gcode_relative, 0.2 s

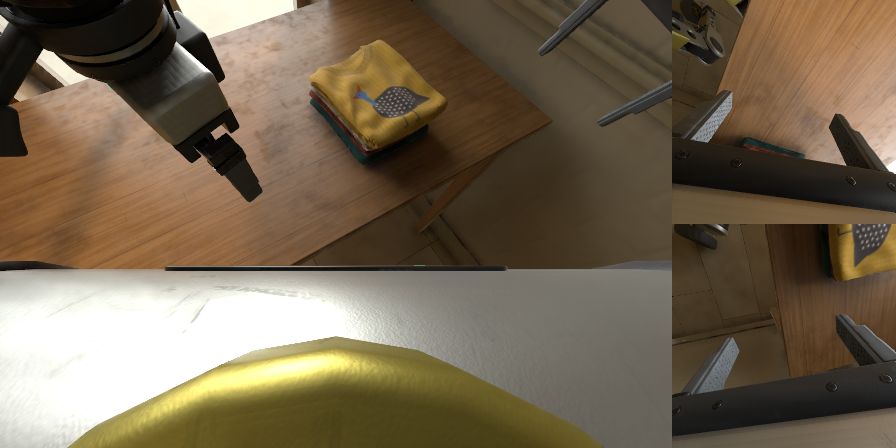R 377 -317 1012, 13 18 -97, 80 56 21, 110. L 260 134 1012, 9 5 -100, 68 73 10, 110. Base. Head 0 69. Camera 96 0 1223, 36 0 -93, 0 -100 0

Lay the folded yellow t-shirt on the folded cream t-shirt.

M2
